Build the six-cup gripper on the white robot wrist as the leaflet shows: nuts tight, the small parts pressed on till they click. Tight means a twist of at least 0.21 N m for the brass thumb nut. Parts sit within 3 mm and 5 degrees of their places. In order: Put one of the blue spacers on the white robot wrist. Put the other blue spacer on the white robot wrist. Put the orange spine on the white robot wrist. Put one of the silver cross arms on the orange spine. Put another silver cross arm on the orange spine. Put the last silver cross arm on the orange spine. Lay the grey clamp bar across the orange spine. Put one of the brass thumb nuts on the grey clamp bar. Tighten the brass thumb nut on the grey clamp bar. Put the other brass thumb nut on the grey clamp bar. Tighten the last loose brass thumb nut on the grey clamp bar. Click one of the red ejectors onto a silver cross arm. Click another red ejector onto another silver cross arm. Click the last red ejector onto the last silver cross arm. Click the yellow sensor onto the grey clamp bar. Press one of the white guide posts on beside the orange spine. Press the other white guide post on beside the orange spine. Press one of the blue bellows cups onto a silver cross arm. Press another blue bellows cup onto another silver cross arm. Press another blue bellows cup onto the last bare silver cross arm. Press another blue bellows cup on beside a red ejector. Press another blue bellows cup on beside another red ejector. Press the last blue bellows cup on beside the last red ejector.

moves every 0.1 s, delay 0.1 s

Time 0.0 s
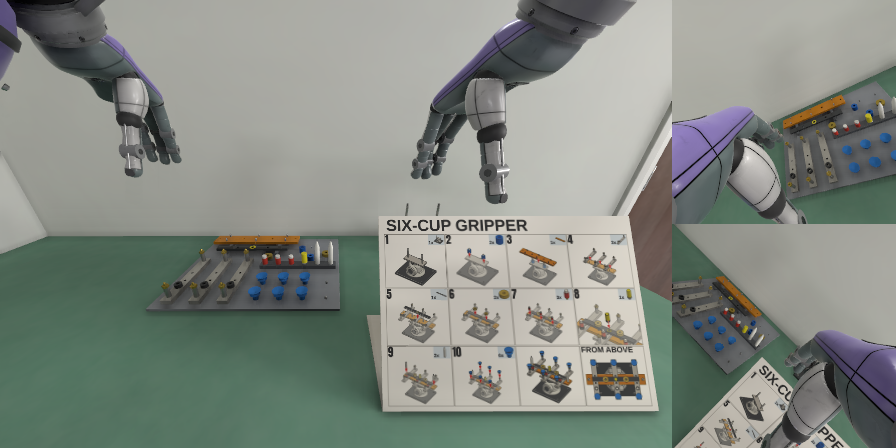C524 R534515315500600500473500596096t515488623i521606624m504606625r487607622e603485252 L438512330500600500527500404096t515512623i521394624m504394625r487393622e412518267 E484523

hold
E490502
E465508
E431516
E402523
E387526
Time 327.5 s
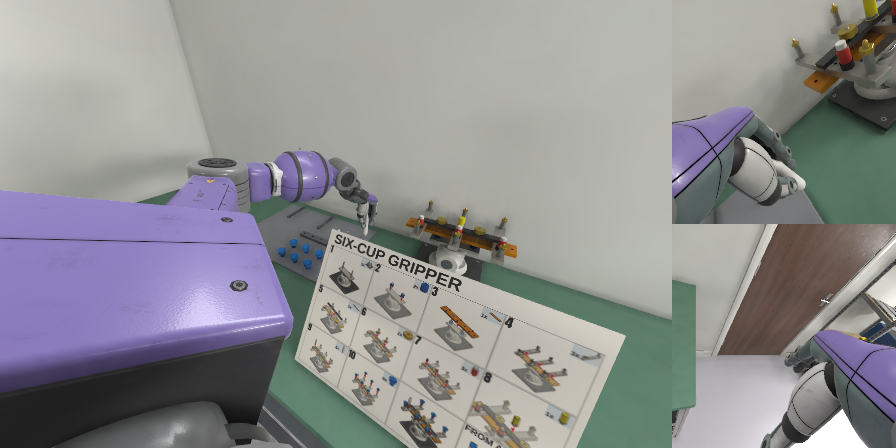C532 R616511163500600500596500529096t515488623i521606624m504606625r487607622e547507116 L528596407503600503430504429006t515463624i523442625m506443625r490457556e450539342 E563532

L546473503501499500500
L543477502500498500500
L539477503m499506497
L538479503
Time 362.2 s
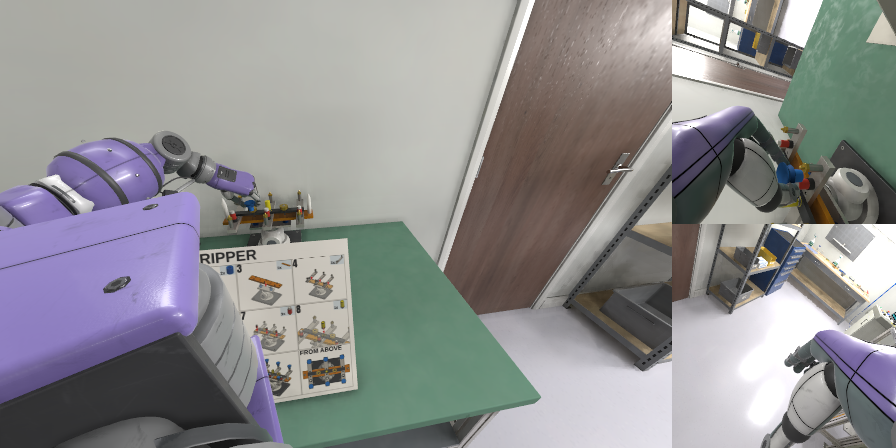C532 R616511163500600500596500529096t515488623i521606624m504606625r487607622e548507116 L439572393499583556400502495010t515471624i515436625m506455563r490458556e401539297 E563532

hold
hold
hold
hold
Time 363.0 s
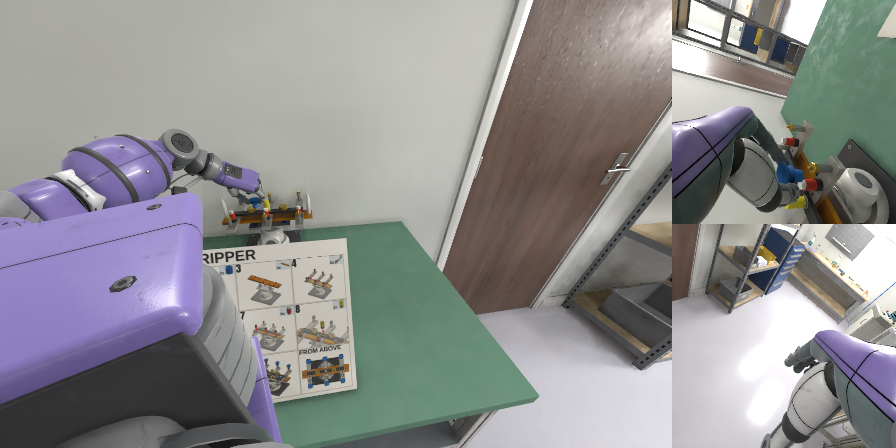C532 R616511163500600500596500529096t515488623i521606624m504606625r487607622e548507116 L442571399497583555400503491010t515471624i515436625m506455563r490458556e403538301 E563532

L524493542499491501500
L527491545499491501500
L527492545499491501500
L526493545500491501500
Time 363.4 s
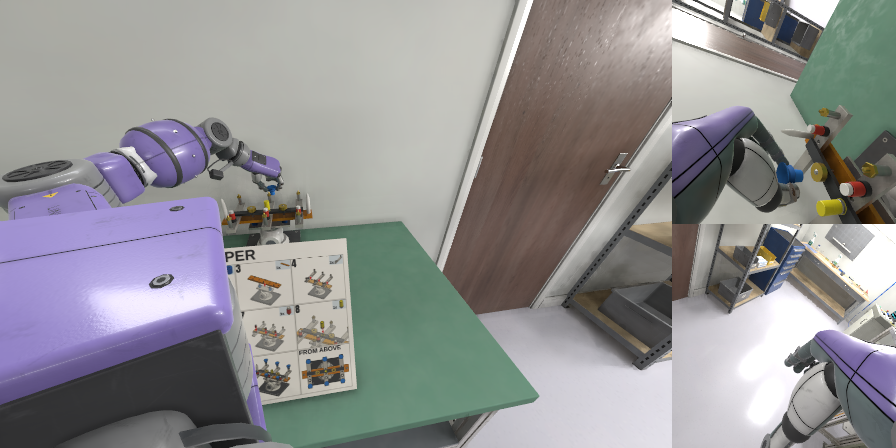C532 R616511163500600500596500529096t515488623i521606624m504606625r487607622e548507116 L452568416490585552402501479010t515471624i515436625m506455563r490458556e413533316 E563532

L524495544500491501500
L523497543500491502500
L521502539501491502500
L518507534501492501500
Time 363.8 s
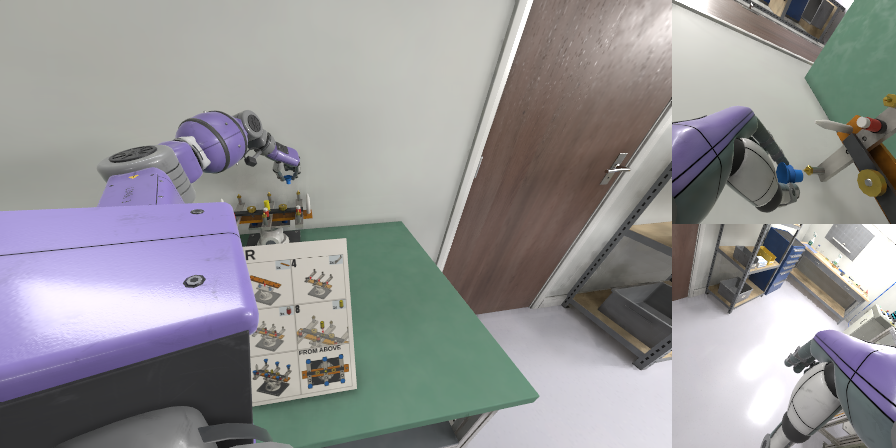C532 R616511163500600500596500529096t515488623i521606624m504606625r487607622e548507116 L461567434482585549405499467010t515471624i515436625m506455563r490458556e430532332 E563532

L512513524501495501500
L507518514501497501500
L502516506
L500511502
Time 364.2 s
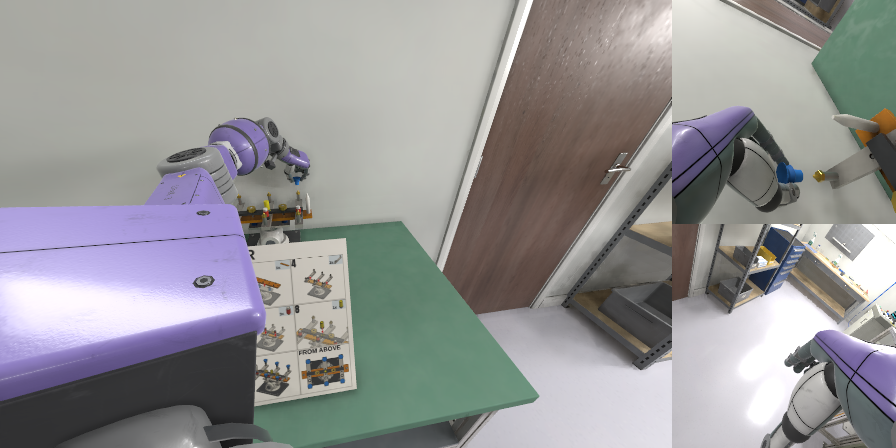C532 R616511163500600500596500529096t515488623i521606624m504606625r487607622e547507116 L466573442478585548408498461010t515471624i515436625m506455563r490458556e444535340 E563532

L499506501
L499504501
hold
L500501500
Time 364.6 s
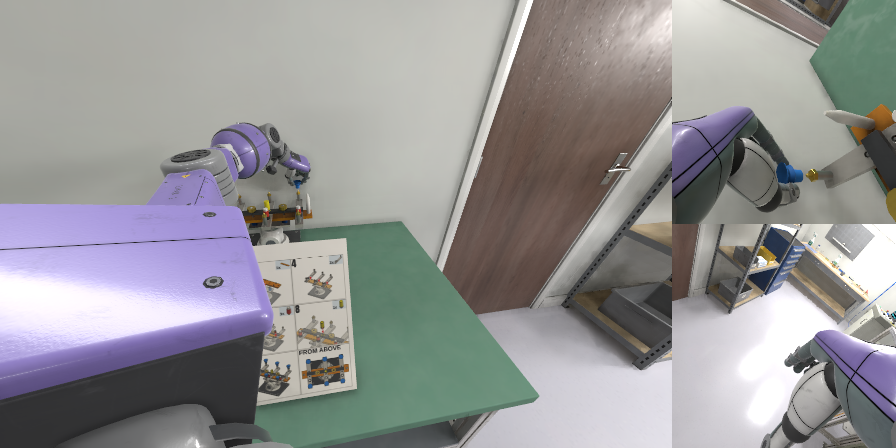C532 R616511163500600500596500529096t515488623i521606624m504606625r487607622e548507116 L466575443478584549408498461010t515471624i515436625m506455563r490458556e444536340 E563532

hold
hold
L500501499
L500503499
L500505499
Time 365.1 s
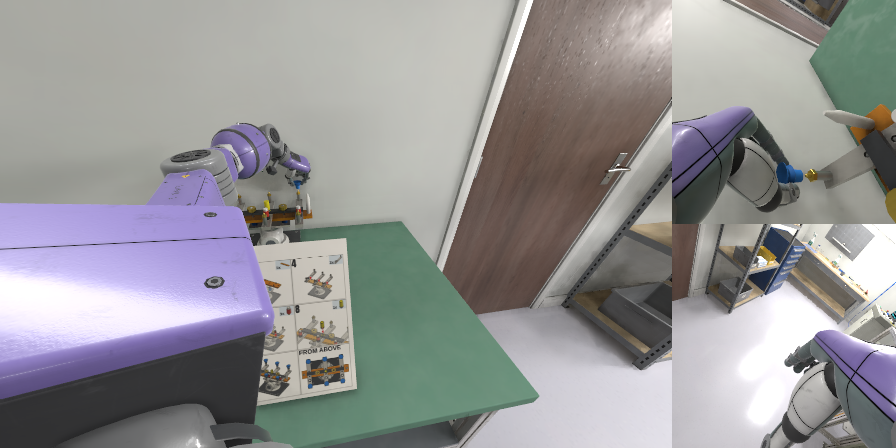C532 R616511163500600500596500529096t515488623i521606624m504606625r487607622e548507116 L466576443478584549408498461010t515471624i515436625m506455563r490458556e444536340 E563532

L500506500
L500505500
L500504500
hold
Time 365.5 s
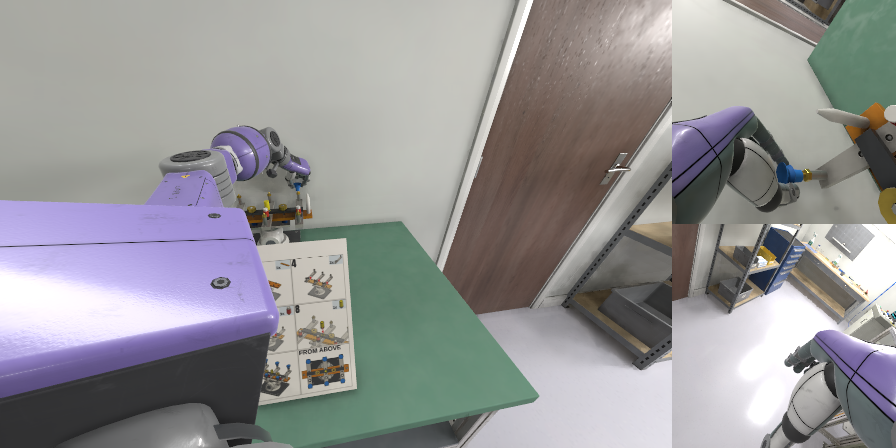C532 R616511163500600500596500529096t515488623i521606624m504606625r487607622e548507116 L466578443478584549408498461010t515471624i515436625m506455563r490458556e444536340 E563532

L500502500
L500502500
hold
hold
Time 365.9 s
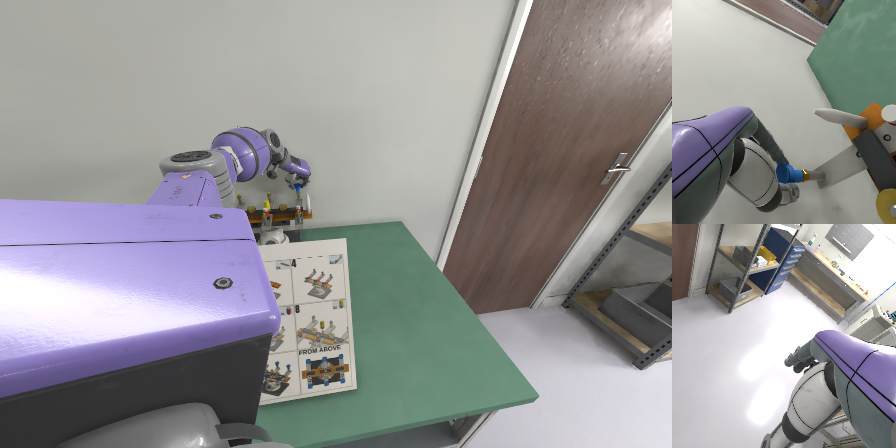C532 R616511163500600500596500529096t515488623i521606624m504606625r487607622e548507116 L466579443478584549408498461010t515471624i515436625m506455563r490458556e444536340 E563532

hold
Lt500491498i501510498
Lt500501500i500501500
Li500499500
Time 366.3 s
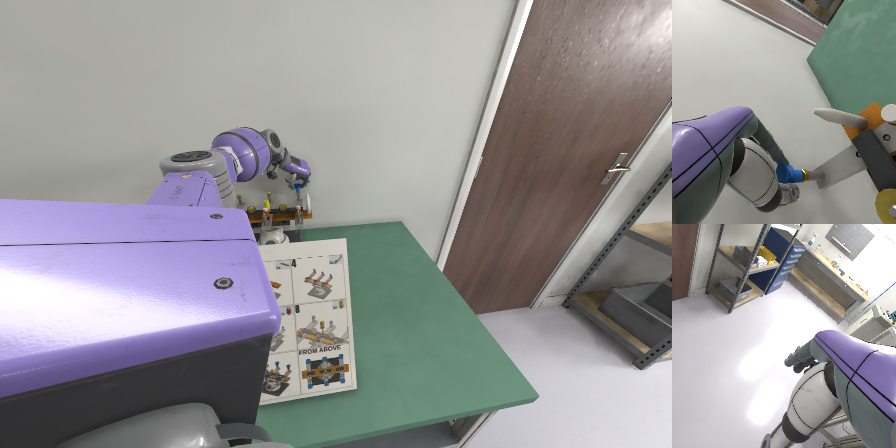C532 R616511163500600500596500529096t515488623i521606624m504606625r487607622e548507116 L466579443478584549408498461011t515471624i515435625m506455563r490458556e444536340 E563532

Lt500501500i500499500
Lt500501500i500498500
Lt500503500i500498500
Lt500507500i500493500m500500502r500501504
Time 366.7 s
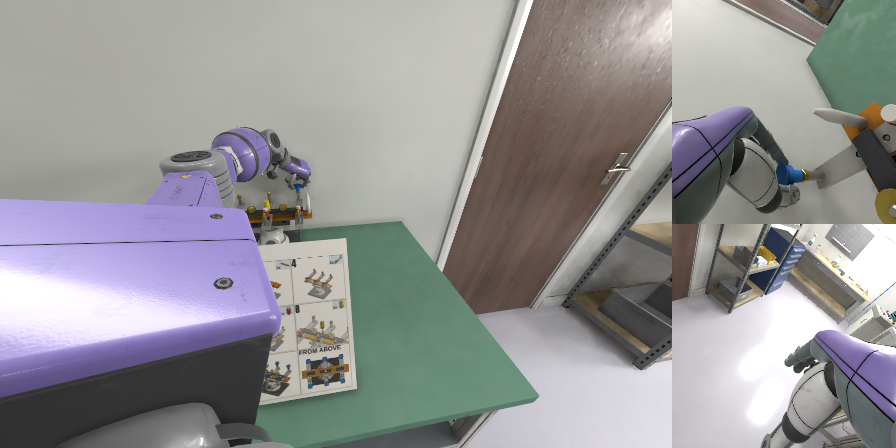C532 R616511163500600500596500529096t515488623i521606624m504606625r487607622e548507116 L466579443478584549408498461014t515473624i515433626m506455563r490458556e444536340 E563532

Li500494500m500500506r500502506
Lr500502506
Lm500500506r500501506
Lm500501505
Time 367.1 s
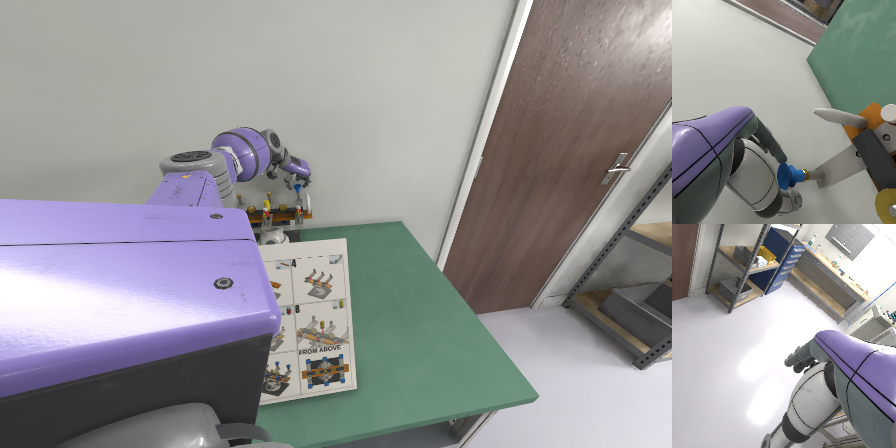C532 R616511163500600500596500529096t515488623i521606624m504606625r487607622e548507116 L466579443478584549408498461023t514479624i515426626m506456568r490460562e444536340 E563532

Lm500500502
L500498500m500500502r500500501
L500494500501500499500m500500502
L500491500502500498500
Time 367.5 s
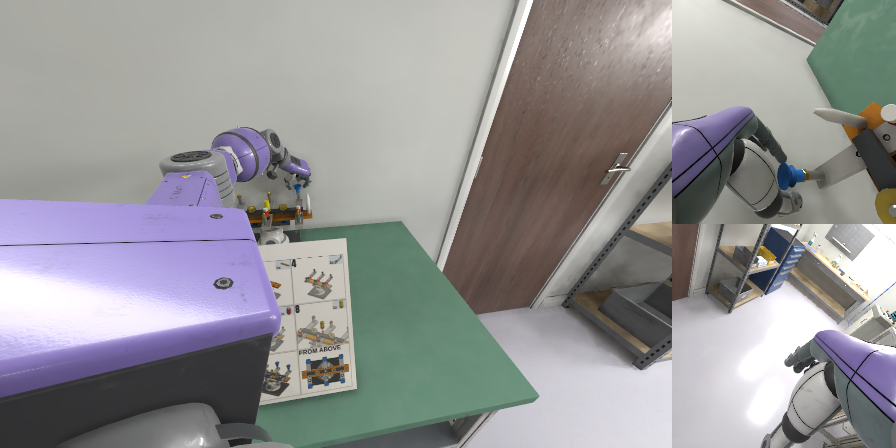C532 R616511163500600500596500529096t515488623i521606624m504606625r487607622e548507116 L466579443478584549408498461024t514480624i515426626m506456572r490460565e444536340 E563532

L499490500503501498500
L499492500
L499494500
L500497500501500500500
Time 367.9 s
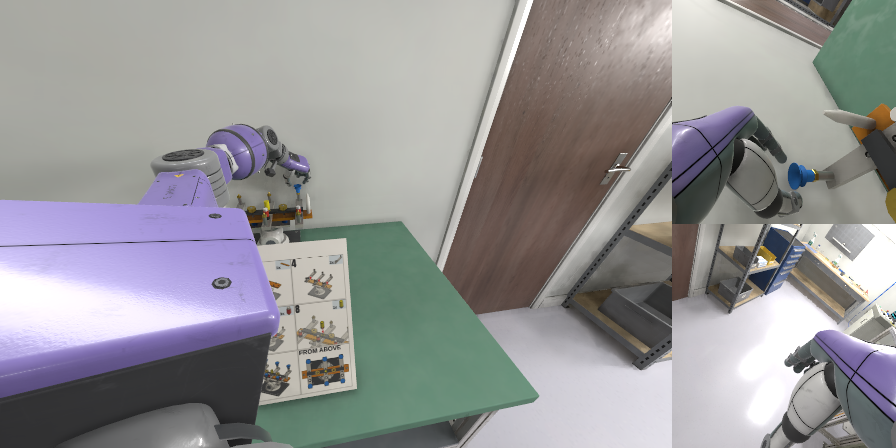C532 R616511163500600500596500529096t515488623i521606624m504606625r487607622e548507116 L466575443480583552408501462024t514480624i515426626m507456574r490460566e441535339 E563532

hold
L499500500
L500500500
hold
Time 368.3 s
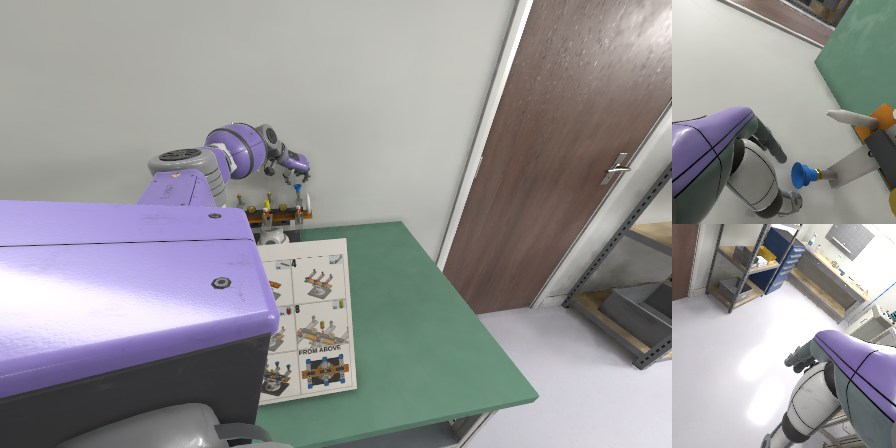C532 R616511163500600500596500529096t515488623i521606624m504606625r487607622e548507116 L465574443480583553408502462024t514480624i515426626m507456574r490460566e441535339 E563532

Lt500495500i500507499
L501499500500501499500t501489500i501513500
Lt501489500i501513500
L501501500t500489500
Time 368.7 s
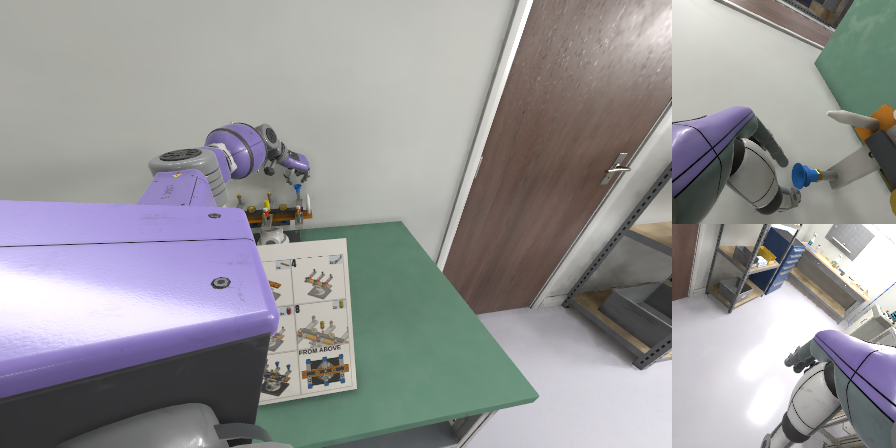C532 R616511163500600500596500529096t515488623i521606624m504606625r487607622e548507116 L466574443481583553407503463012t515473624i515435626m507456574r490460566e441535339 E563532

L501502500t499497500i500505500
L500502500t500497500
L500502500t500498499i500504499
L500503500t501493498i502508497m500500498r500500499
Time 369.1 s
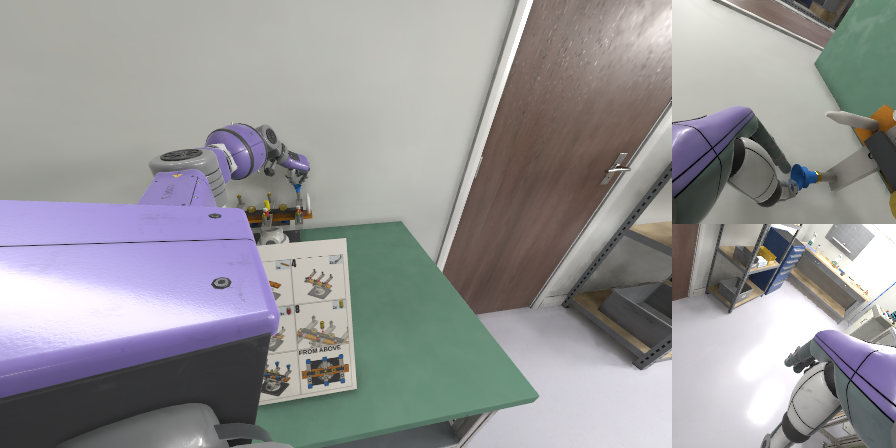C532 R616511163500600500596500529096t515488623i521606624m504606625r487607622e548507116 L466574443481583553407503463002t515466624i516442626m507456574r490460566e441535339 E563532

L500504500t500499500i500501500m499500500r500500501
L500507500t500497499i500502499m500500499r500500499
L500508500t501495498i501505498m500500497r500500497
L500510500i501505498
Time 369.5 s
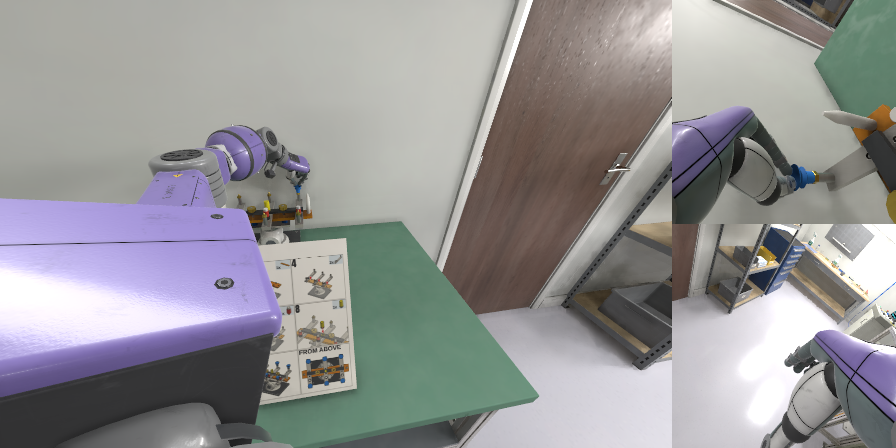C532 R616511163500600500596500529096t515488623i521606624m504606625r487607622e548507116 L466576443481583553407503462000t514461623i516446624m506456573r490460565e441535339 E563532

L500510500t501497499m500500497r500500497
L499510500t501496499i501505498m500500497r500500497
L499510500498500501500t501495499i501506498m500500497
Lm500500497r500500497
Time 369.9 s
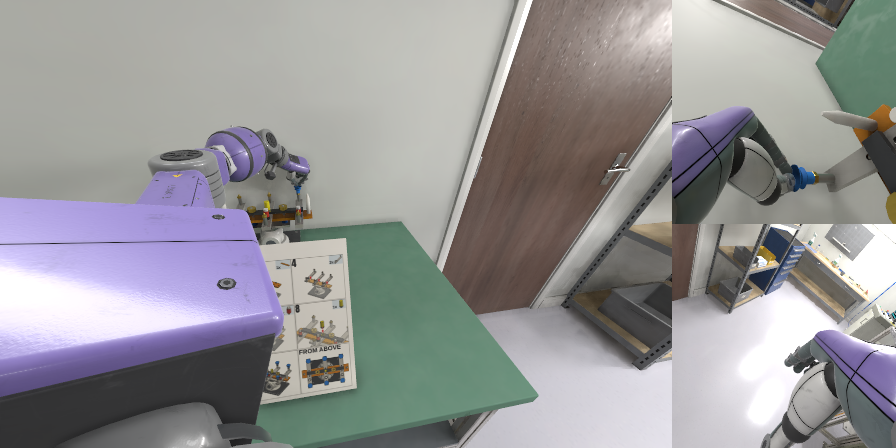C532 R616511163500600500596500529096t515488623i521606624m504606625r487607622e548507116 L466576443482582554407504462000t515459622i517447624m506456569r490460561e440535339 E563532

Lt501496499m500500497r500499497
L500507500t501498500i501504499m500500497
L500501500499501500500t501499500i501503499m500500497r500499498
L499495498500499499500t500501500i500502499m500499498r500499499
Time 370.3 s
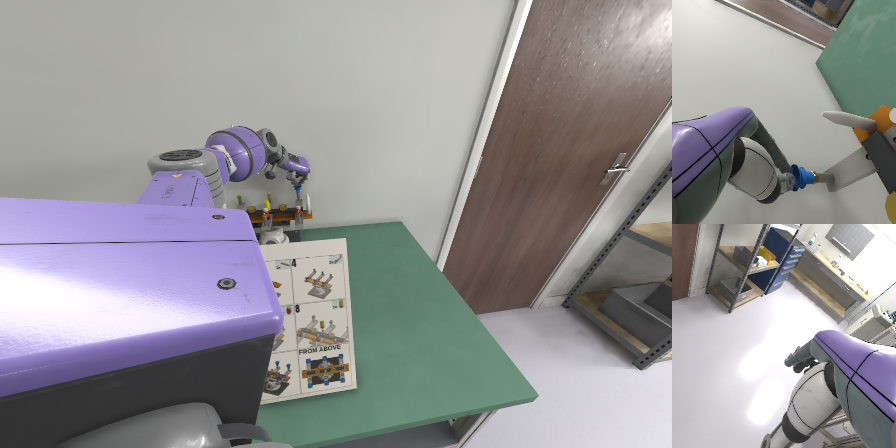C532 R616511163500600500596500529096t515488623i521606624m504606625r487607622e548507116 L466576443482583553408504462000t515459623i517447624m506456565r490459558e440535339 E563532

L496490494499496498500t500501500i500501500m500499500r500499500
L491487489498492497500t500505502i499495502m500501507r500501507
L487489485496489496500r500501506
L484492483495486495500t500503501r500501506
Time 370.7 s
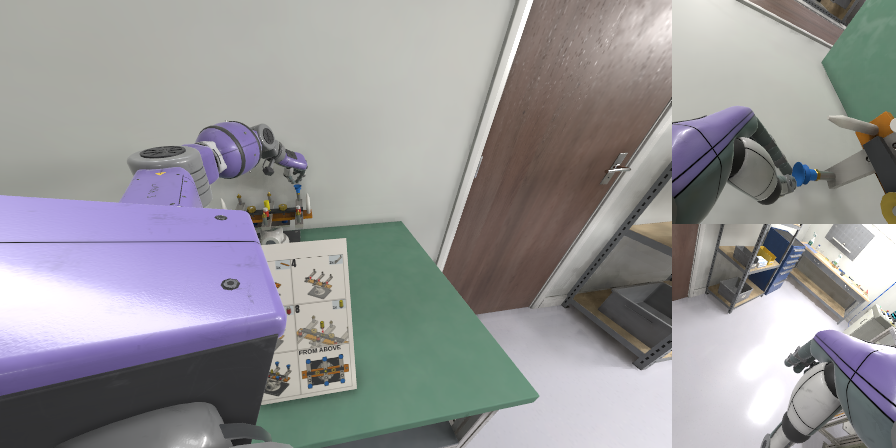C532 R616511163500600500596500529096t515488623i521606624m504606625r487607622e547507116 L464572440481584551411506455000t515463624i516445625m507456568r490459561e436533336 E563532

L483495482495485495500m500500502r500500504e478491485
L483495481496485496500m500500502
L483496480496484496500m500500502
L483497480496484496500m500500502
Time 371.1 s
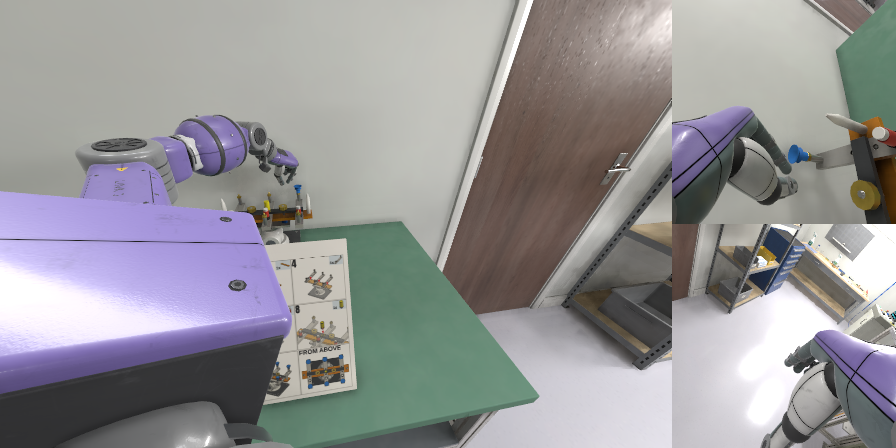C532 R616511163500600500596500529096t515488623i521606624m504606625r487607622e548507116 L457570432476588541423508437000t515464624i516443626m507457572r490460566e426529329 E563532

L483499480495484496500m500500502
L482500481495484497500
L482501481496483498500
L482500481496483498500
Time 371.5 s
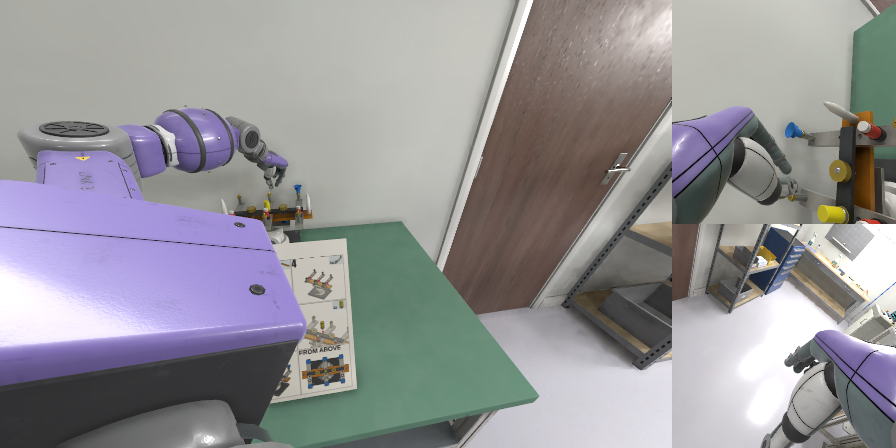C532 R616511163500600500596500529096t515488623i521606624m504606625r487607622e548507116 L449569423472592529440507420000t515464624i516443626m507457574r490459566e420523323 E563532

L482500480496483499500
L481500480496482499500
L481501480497482500500
L481501480497482500500
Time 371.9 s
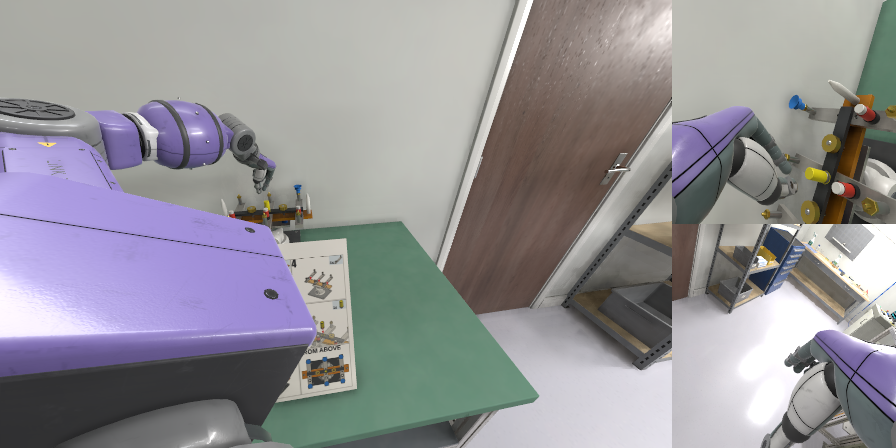C532 R616511163500600500596500529096t515488623i521606624m504606625r487607622e548507116 L441570414468593517462504408000t515464624i516443626m507457574r490459566e417517317 E563532

L481500479497482501500
L482500479497483502500
L482500480497483502500
L483501480497483503500e498494494
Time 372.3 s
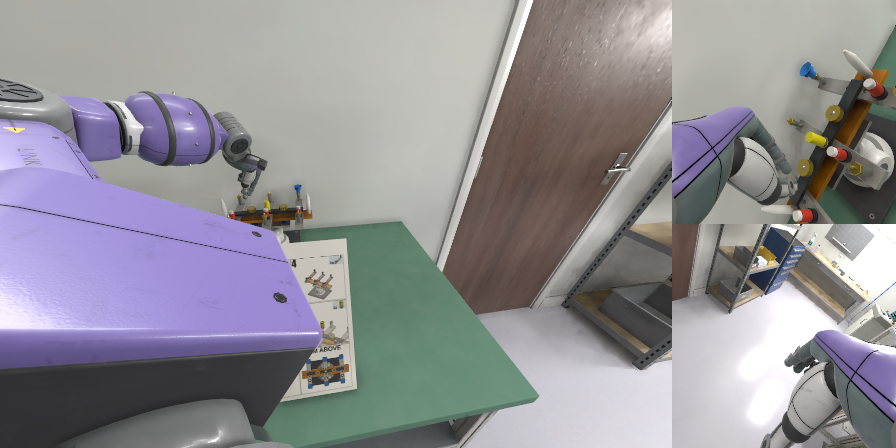C532 R616511163500600500596500529096t515488623i521606624m504606625r487607622e548507116 L433570405464593505486500401000t515464624i516443626m507457574r490459566e415512313 E563532

L483501480498482503500
L483501480498482504500
L481501480498483505500
L482501480498483505500
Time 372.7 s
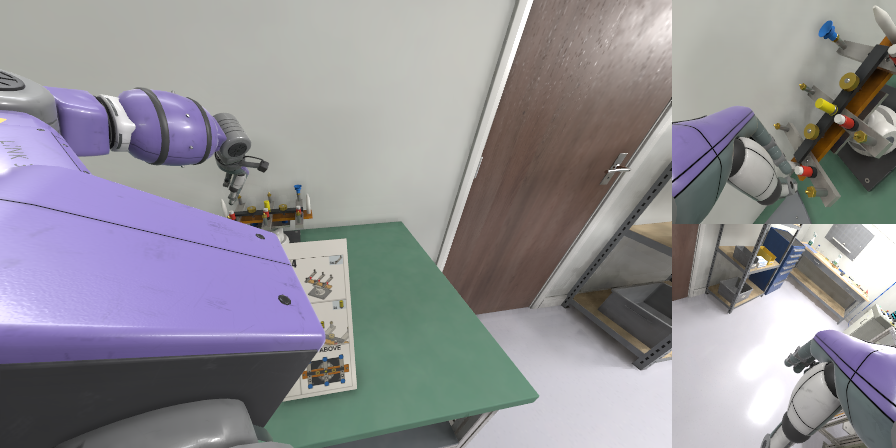C532 R616511163500600500596500529096t515488623i521606624m504606625r487607622e548507116 L425570395459591491515497401000t515464624i516443626m507457574r490459566e414508310 E563532

L482501479498483505500
L482500479498483506500
L482500479499483506500
L483501479499484507500
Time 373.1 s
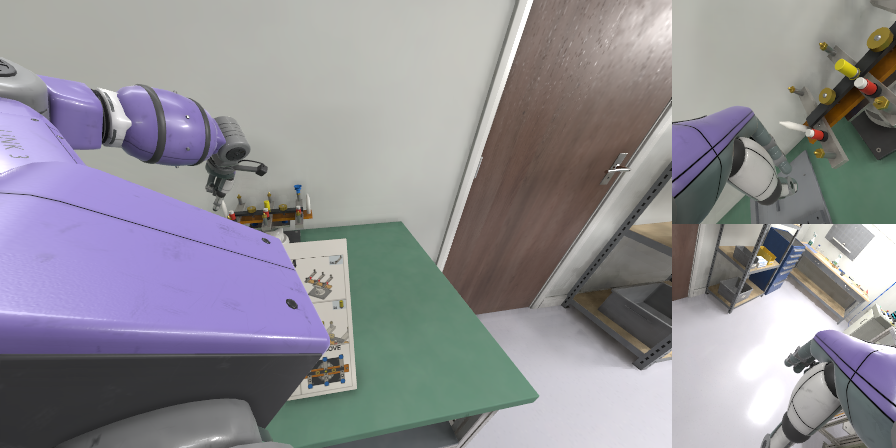C532 R616511163500600500596500529096t515488623i521606624m504606625r487607622e548507116 L418570387456588481536497407000t515464624i516443626m507457574r490459566e415505309 E563532

L485501481499485507500
L486501484499487507500
L487502486499489506500
L490501489499492504500
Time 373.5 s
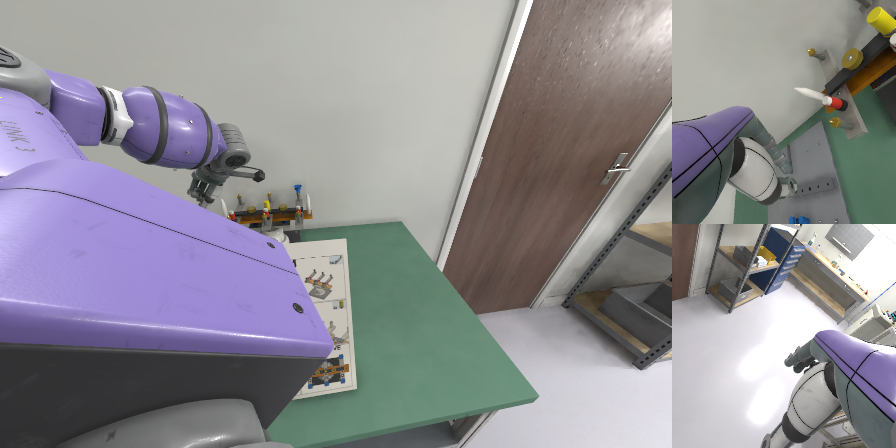C532 R616511163500600500596500529096t515488623i521606624m504606625r487607622e548507116 L412570379453583471554501416000t515464624i516443626m507457574r490459566e416503309 E563532

L492501492499493503500
L494500495499496502500
hold
L499500500500500501500
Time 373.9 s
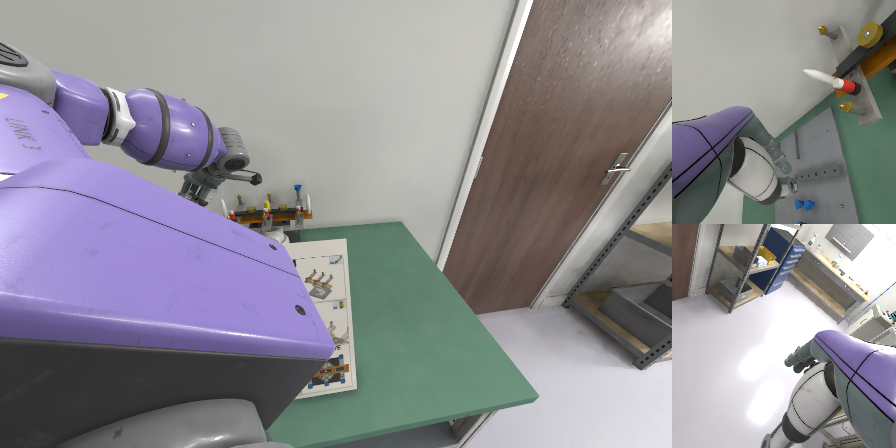C532 R616511163500600500596500529096t515488623i521606624m504606625r487607622e548507116 L408571376453581466561502421000t515464624i516443626m507457574r490459566e417502309 E563532

hold
hold
B496502504
B485506515
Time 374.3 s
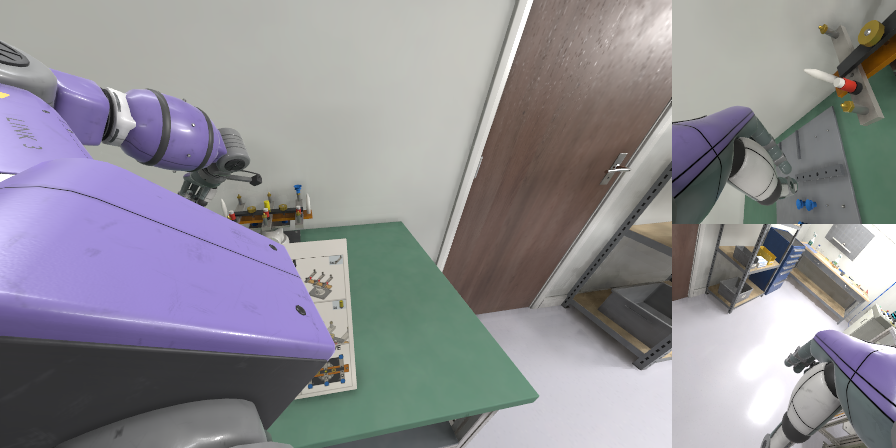C532 R616511163500600500596500529096t515488623i521606624m504606625r487607622e548507116 L408571376452581466561503421000t515464624i516443626m507457574r490459566e417502309 E563532

B471512529
B457517542
B449520550
B447521552
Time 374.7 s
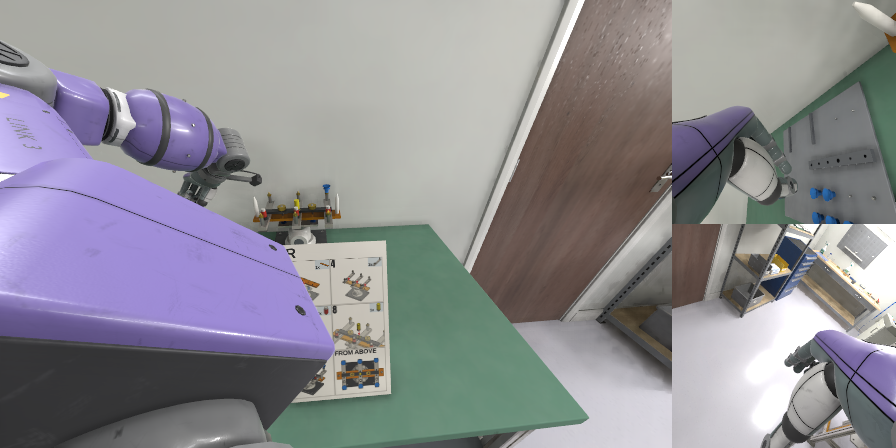C532 R616511163500600500596500529096t515488623i521606624m504606625r487607622e548507114 L408571376452581466561503421000t515464624i516443626m507457574r490459566e422502310 E563532

B453518546
B464514535
B480508520
hold
